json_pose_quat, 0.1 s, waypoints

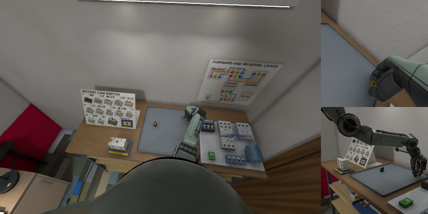R 739 -84 27, -1 0 -100, 98 21 -1, 16, tips 19 38 148, 30 73 150, 8 74 149, -13 51 68. Base. Camera 104 15 952, 60 13 -79, 21 -98 0
{"arm": {"position": [0.739, -0.084, 0.027], "rotation": [0.003, -0.627, -0.779, 0.001], "gripper": 0.016, "thumb": [0.019, 0.038, 0.148], "index": [0.030, 0.073, 0.150], "middle": [0.008, 0.074, 0.149], "ring": [-0.013, 0.051, 0.068]}, "base": [0.000, 0.000, 0.000]}

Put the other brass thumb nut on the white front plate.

{"arm": {"position": [0.737, -0.082, 0.030], "gripper": 0.002, "thumb": [0.020, 0.047, 0.146], "index": [0.030, 0.069, 0.148], "middle": [0.008, 0.069, 0.148], "ring": [-0.013, 0.051, 0.067]}, "base": [0.001, 0.000, 0.000]}
